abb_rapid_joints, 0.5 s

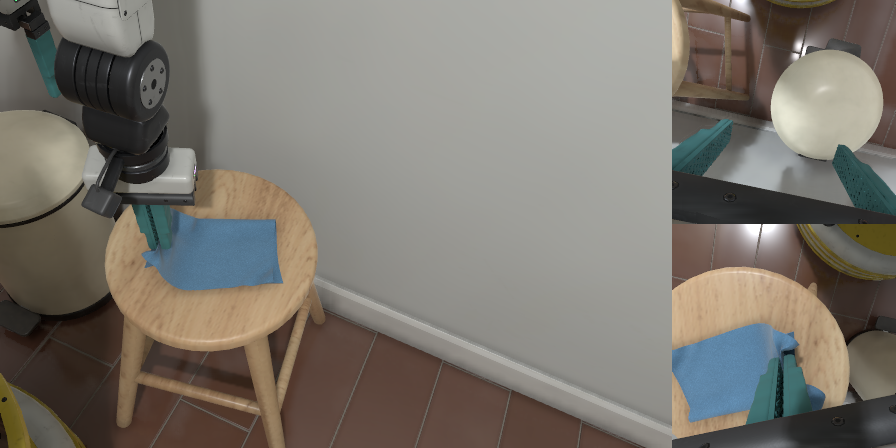R joints 4 80 -11 105 -12 -6 -20, 480 -205 509, 0 0 -100, -43 90 -1, 3. L joints -10 75 -7 91 -8 15 16, 591 75 578, 0 0 -100, 0 100 0, 110. Camera 175 -505 1114, 57 14 -81, 38 -92 11
T_ROB_R: MoveAbsJ [4.0,79.7,-10.7,104.8,-11.9,-5.9,-19.7], vmax, fine, tool0;
T_ROB_R: g_MoveTo 3.5;
T_ROB_L: MoveAbsJ [-9.9,75.2,-7.4,91.3,-7.8,14.8,15.5], vmax, fine, tool0;
T_ROB_L: g_MoveTo 110.0;

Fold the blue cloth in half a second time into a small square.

T_ROB_R: MoveAbsJ [11.9,75.8,-9.1,101.1,-16.4,0.7,-23.3], vmax, fine, tool0;
T_ROB_R: g_MoveTo 1.3;
